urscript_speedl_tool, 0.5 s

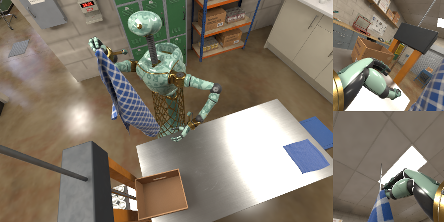R -301 339 525, 32 -31 -90, -39 -90 18, 0, tips 11 33 105, 18 41 105, 4 37 105. L -65 938 446, -96 25 9, 10 0 100, 50, tips 12 -8 104, 18 -71 105, 4 -70 105. Camera 1122, -9 83 55, 99 11 0

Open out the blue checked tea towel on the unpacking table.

speedl(in_tool([-0.002, -0.001, 0.001, 0.00, 0.00, 0.00]), a=5) # right
rq_move(255) # right
set_thumb([0.000, 0.000, 0.000]) # right
set_index([0.000, 0.000, 0.000]) # right
set_middle([0.000, 0.000, 0.000]) # right
speedl(in_tool([0.000, -0.002, -0.001, 0.00, 0.00, 0.00]), a=5) # left
rq_move(96) # left
set_thumb([0.000, 0.000, 0.000]) # left
set_index([0.000, 0.000, 0.000]) # left
set_middle([0.000, 0.000, 0.000]) # left
